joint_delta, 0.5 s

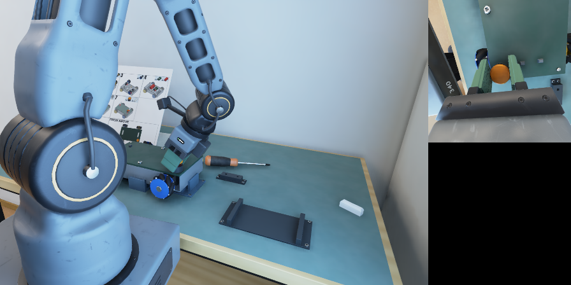R joints 23 11 138 41 49 -138, 349 -22 93, 7 52 -85, 99 -13 0, 31. Torso joints 516. Base. Camera -190 -256 362, 91 23 -35, 26 -97 3

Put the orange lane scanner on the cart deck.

R500500501500500499513 B500500500
